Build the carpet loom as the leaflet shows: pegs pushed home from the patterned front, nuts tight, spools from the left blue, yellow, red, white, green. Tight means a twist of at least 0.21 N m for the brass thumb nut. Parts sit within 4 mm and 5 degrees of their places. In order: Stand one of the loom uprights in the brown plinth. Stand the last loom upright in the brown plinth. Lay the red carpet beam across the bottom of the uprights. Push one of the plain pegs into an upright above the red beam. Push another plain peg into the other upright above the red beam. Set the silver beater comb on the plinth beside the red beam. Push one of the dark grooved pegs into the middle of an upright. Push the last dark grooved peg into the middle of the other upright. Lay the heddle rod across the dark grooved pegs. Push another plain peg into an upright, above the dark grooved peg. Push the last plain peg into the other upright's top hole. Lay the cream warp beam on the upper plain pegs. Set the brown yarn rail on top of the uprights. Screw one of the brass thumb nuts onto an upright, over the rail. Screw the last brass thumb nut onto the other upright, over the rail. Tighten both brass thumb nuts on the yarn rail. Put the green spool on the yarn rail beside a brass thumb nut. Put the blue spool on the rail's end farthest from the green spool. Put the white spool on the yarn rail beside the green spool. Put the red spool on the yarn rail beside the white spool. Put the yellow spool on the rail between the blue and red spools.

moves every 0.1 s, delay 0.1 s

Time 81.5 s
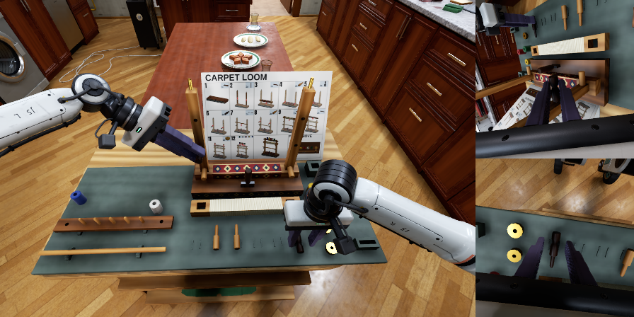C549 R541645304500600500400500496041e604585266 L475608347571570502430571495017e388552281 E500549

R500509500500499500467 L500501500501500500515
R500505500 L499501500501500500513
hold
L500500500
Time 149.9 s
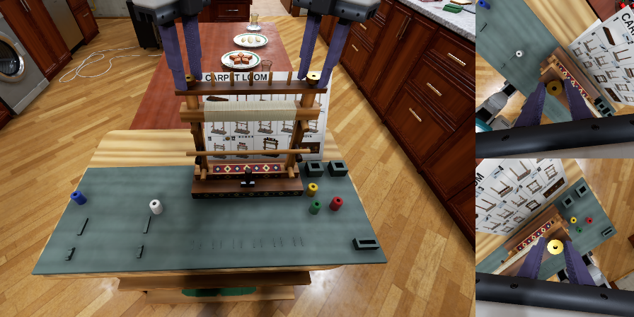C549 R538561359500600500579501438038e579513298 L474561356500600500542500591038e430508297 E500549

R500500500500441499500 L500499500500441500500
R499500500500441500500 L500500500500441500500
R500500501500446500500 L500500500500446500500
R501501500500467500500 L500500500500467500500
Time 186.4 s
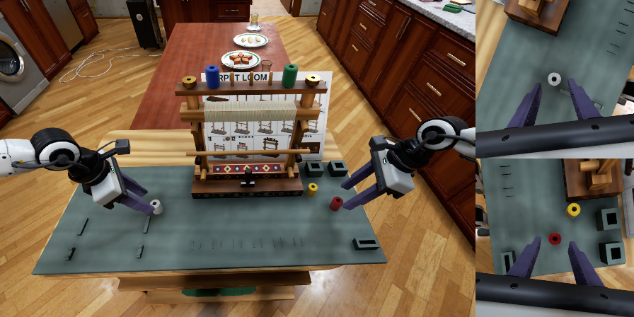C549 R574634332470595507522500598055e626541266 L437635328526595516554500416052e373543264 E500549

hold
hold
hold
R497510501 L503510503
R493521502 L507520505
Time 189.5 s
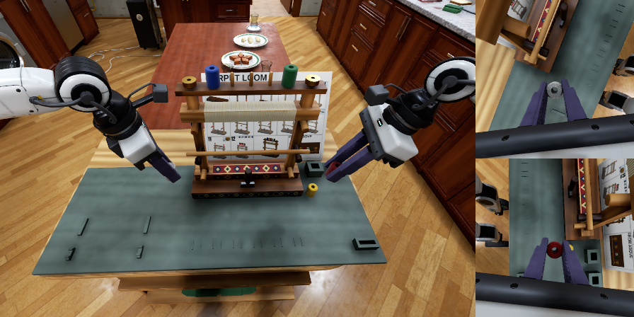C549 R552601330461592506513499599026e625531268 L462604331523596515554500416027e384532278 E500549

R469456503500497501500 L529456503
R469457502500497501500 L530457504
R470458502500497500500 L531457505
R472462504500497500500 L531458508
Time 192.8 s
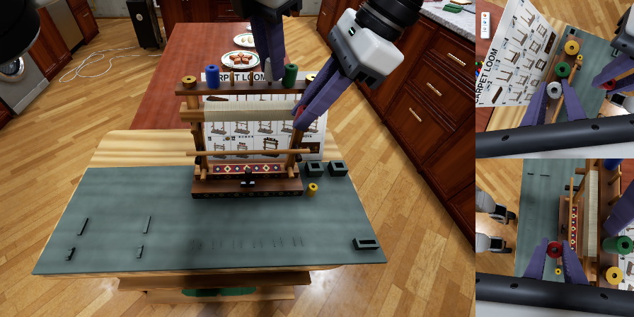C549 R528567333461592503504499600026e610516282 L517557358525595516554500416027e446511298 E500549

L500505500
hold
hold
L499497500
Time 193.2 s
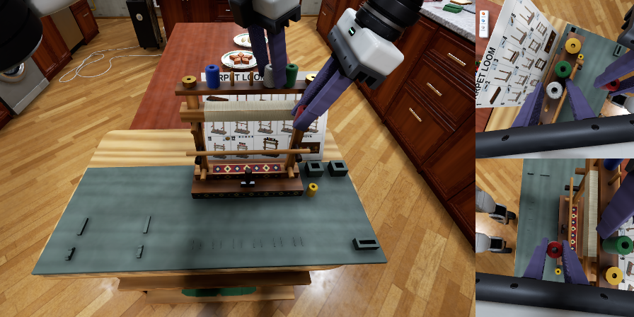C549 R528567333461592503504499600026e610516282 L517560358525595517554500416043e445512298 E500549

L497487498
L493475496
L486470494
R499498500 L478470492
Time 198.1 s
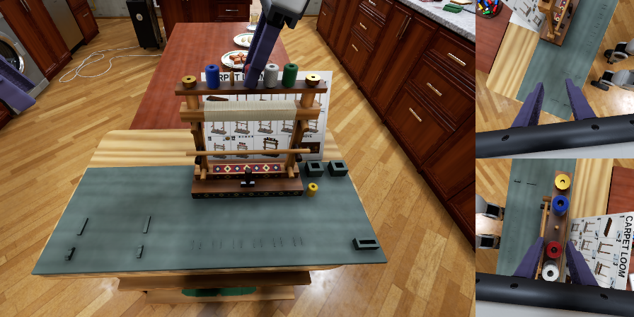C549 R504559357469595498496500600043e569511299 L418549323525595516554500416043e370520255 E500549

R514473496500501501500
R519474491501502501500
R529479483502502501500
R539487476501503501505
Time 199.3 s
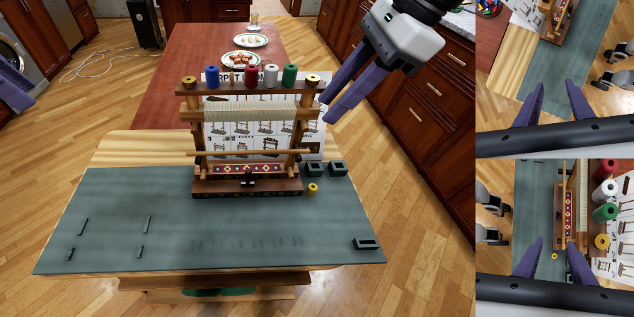C549 R542567336465593507508496600048e614515278 L418549323525595516554500416043e370521255 E500549

R518549501499503500500e512520492
R515549504500503500500e508517495
R514550506499503499500
R515551507499503499500
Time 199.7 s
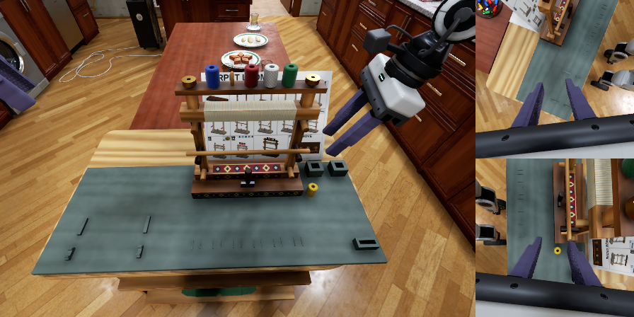C549 R550589337465593508513497599050e620523274 L418549323525595516554500416043e370521255 E500549

R514551508499503499500
R512550509499504499504
R510550509499503499500
R509550507499503498500
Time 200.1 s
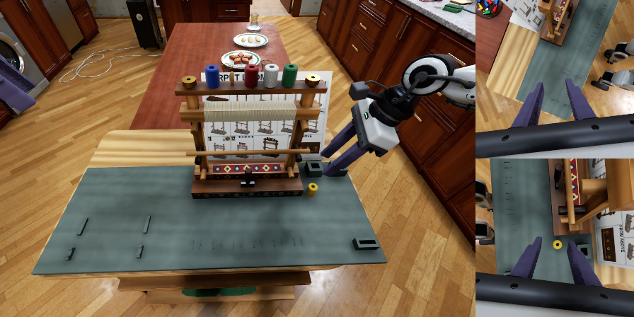C549 R556611341467594507518499598050e620532275 L418549323525595517554500416043e370521255 E500549

R508544506499503498500
R507537505500502499497
R504528504500502499500
R502519502e495504505
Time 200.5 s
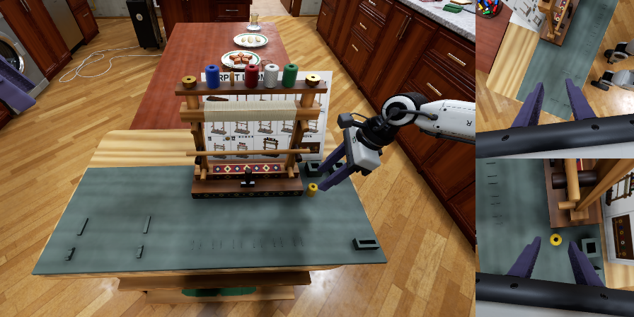C549 R559630343469595507521500598054e617540279 L418549323525595516554500416043e370521255 E500549

R501509501500500499507
hold
hold
hold
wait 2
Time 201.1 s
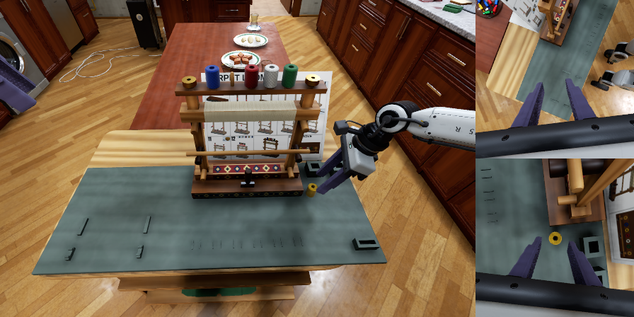C549 R559634344470595507522500598051e615541280 L418549323525595516554500416043e370521255 E500549

hold
R496510501
R493520502
R492525502
R494524502
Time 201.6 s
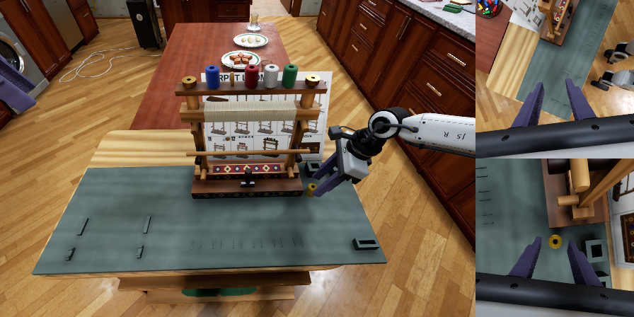C549 R557639344470595506522500598051e614543282 L418549323525595516554500416043e370521255 E500549

R495519501
R496513501
R498507501
hold
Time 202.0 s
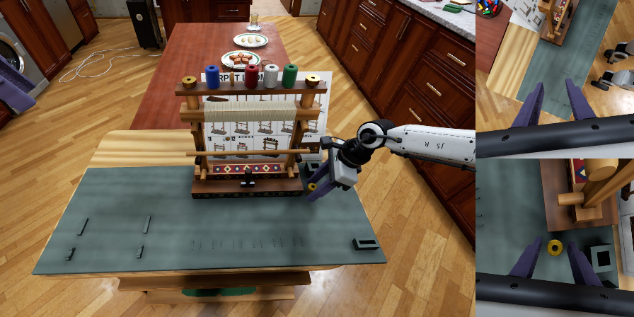C549 R555647345470595506522500598051e610548284 L418549323525595516554500416043e370521255 E500549

R500500500
R500499500500501500466
hold
hold
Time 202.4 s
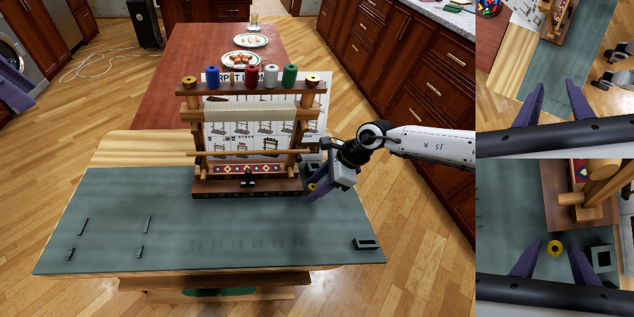C549 R555647345470595507522500597050e610548284 L418549323525595516554500416043e370521255 E500549

hold
hold
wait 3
R501487499
R502472497
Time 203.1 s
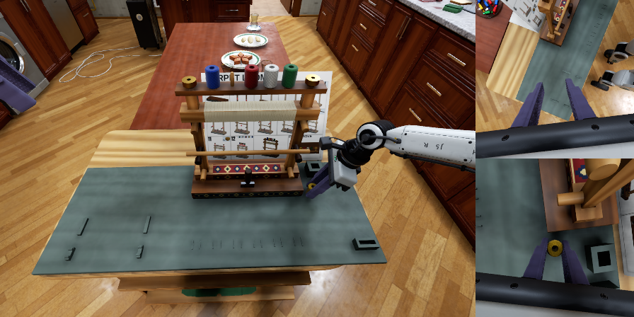C549 R555647345470595507522500597026e610548284 L418549323525595516554500416043e370521255 E500549

R501460494
R500454490
R498451488
R496450488
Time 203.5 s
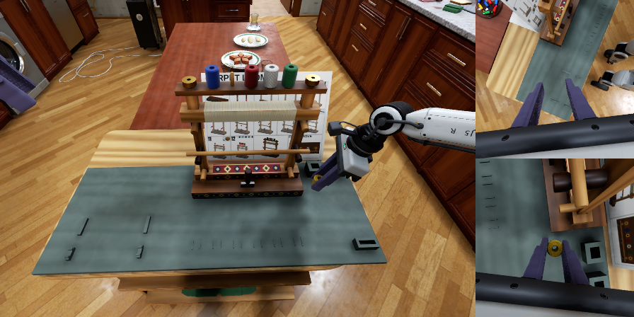C549 R556631342470595507523500597026e616540280 L418549323525595516554500416043e370521255 E500549

R492450488e506477493
R487450489
R482450491
R479451494
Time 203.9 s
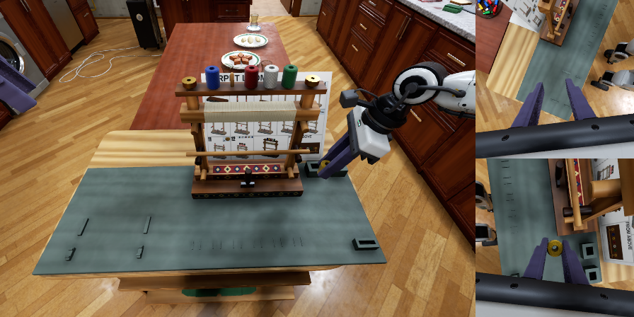C549 R552609337470595507523500597026e620530276 L418549323525595516554500416043e370521255 E500549

R477453495
R476453495
R474453496
R471454498e481476511
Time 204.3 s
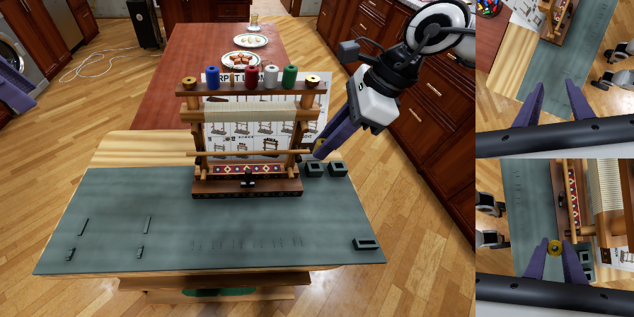C549 R542587335470595507523500597026e617522278 L418549323525595516554500416043e370521254 E500549

R468455500e477475513
R466456502e474477514
R465459505e470478515
R464463509
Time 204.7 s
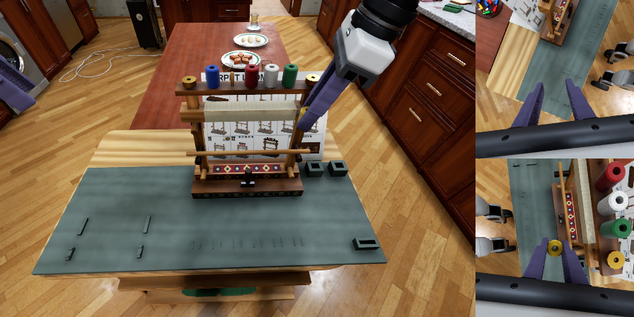C549 R529566334470595507522500597026e607511283 L418549323525595517554500416043e370521255 E500549

R462465514
R460468517
R459474523
R461482530
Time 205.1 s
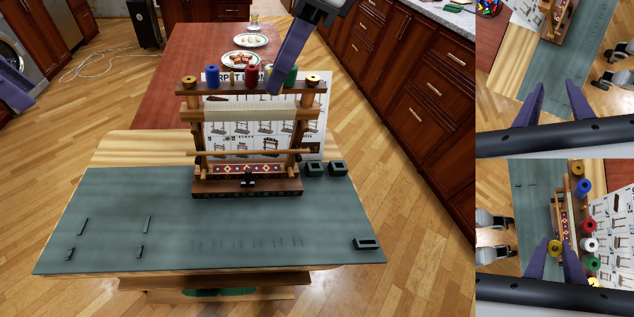C549 R512550340470595506522501597026e589503290 L418549323525595516554500416043e370521255 E500549

R468493532
R475501531
R485505525
R492507517
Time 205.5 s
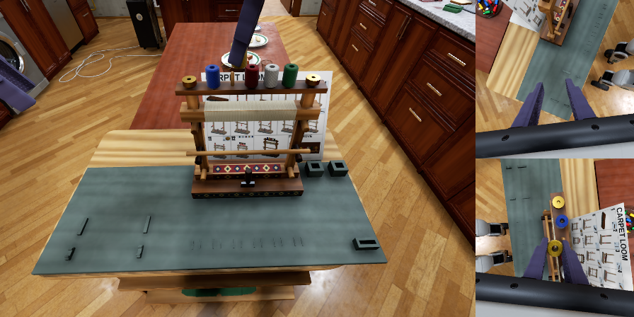C549 R497546352470595505522501598026e567502296 L418549323525595517554500416043e370520255 E500549

R497505510
hold
hold
hold
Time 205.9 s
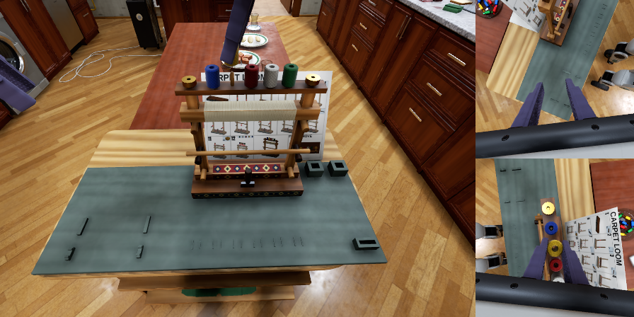C549 R495548357470595507522500597026e561504297 L418549323525595516554500416043e370521255 E500549

hold
R500506499
R500511499
R500511500
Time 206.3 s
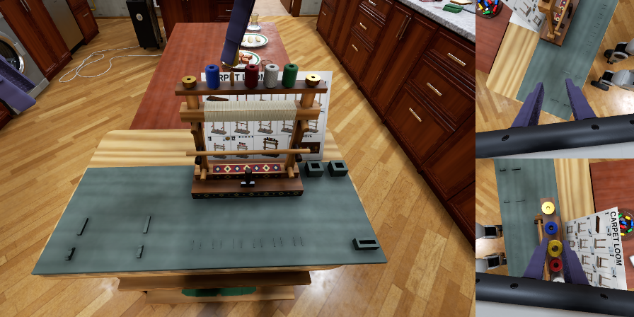C549 R495549357470595507522500597026e562504297 L418549323525595516554500416043e370521255 E500549

R500509500
R500508500
R500507500
R500505500
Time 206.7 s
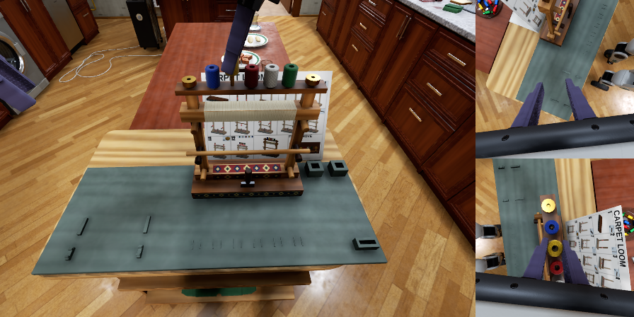C549 R495553357470595507522500597026e563506298 L418549323525595516554500416043e370521255 E500549

R500502500
hold
hold
R500506500
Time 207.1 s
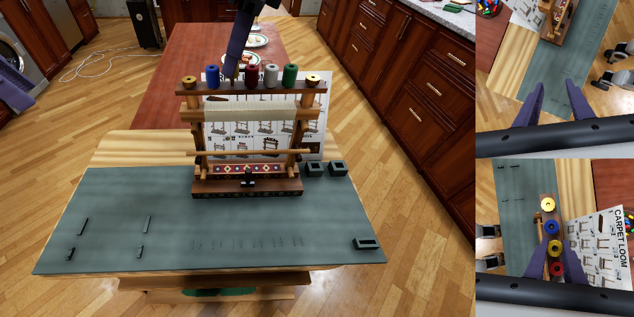C549 R495554357470595507522500597026e564507298 L418549323525595516554500416043e370521255 E500549

R500513500
R500513500
R500509500500500500517
R500504501
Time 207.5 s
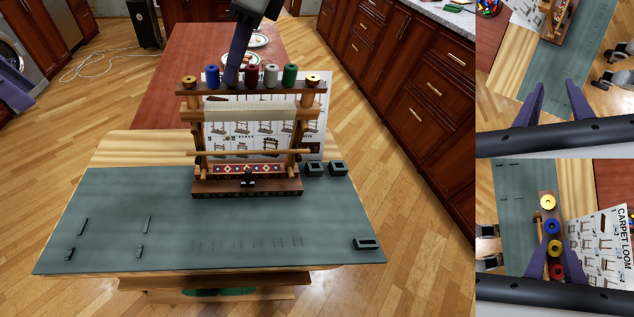C549 R495559357470595507522500597026e565508298 L418549323525595516554500416043e370521255 E500549

hold
hold
hold
hold
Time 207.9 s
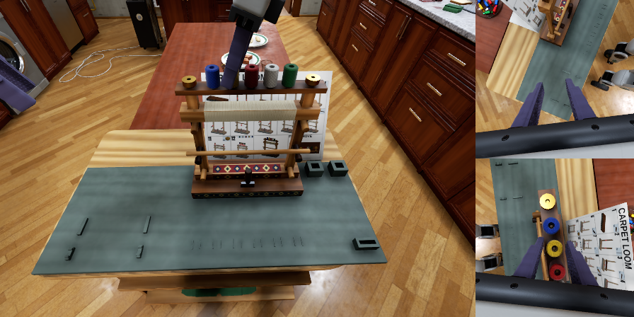C549 R495559357470595507522500597043e565509299 L418549323525595516554500416043e370521255 E500549

R501498499
R504489498
R508478498
R512472496
R517472493
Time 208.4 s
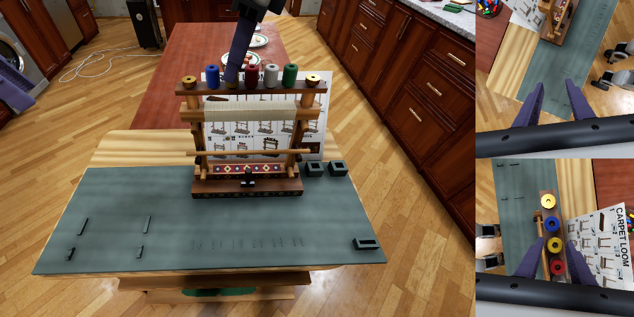C549 R496554357470595507522500597043e566507298 L418549323525595516554500416043e370521255 E500549

R526476486
R535482479
R540491475
R542499473
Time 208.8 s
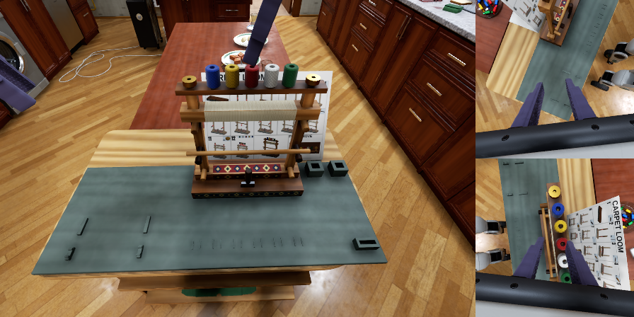C549 R508544351470595507523500597043e578502294 L418549323525595516554500416043e370521255 E500549

R541505472
R540507472
R541508471499500500500
R541509471
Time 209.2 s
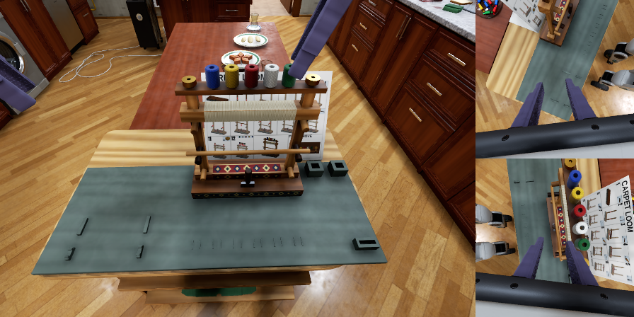C549 R526545339469595508523499597043e599503285 L418549323525595516554500416043e370521255 E500549

R536507474e533508474
R530505478e525506477
R523503484
R516501489
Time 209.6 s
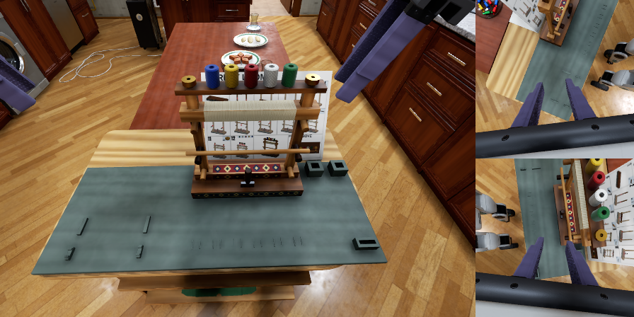C549 R542548328469595508523499597043e615507273 L418548323525595516554500416043e370521255 E500549

R508500494
hold
hold
hold
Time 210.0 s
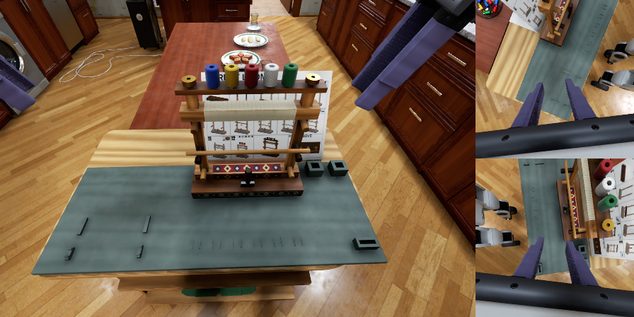C549 R546548324469595507523500597043e618508270 L418548323525595516554500416043e370520255 E500549

hold
hold
hold
hold
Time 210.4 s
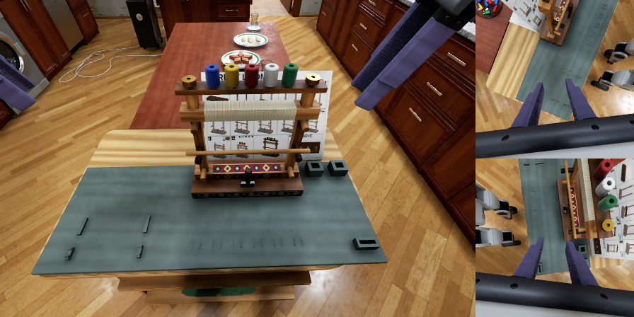C549 R546548325469595507523500597043e618508270 L418548323525595516554500416043e370520255 E500549

hold
hold
hold
hold
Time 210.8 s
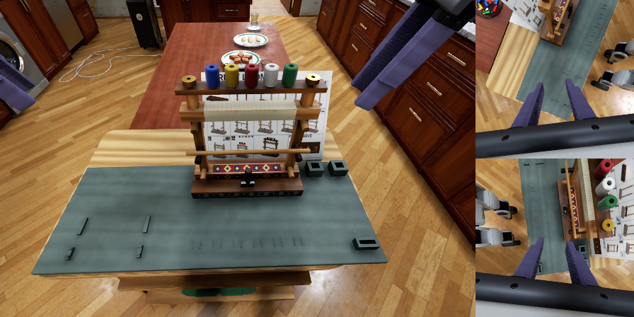C549 R546548325469595507523500597043e618508270 L418548323525595516554500416043e370520255 E500549

done
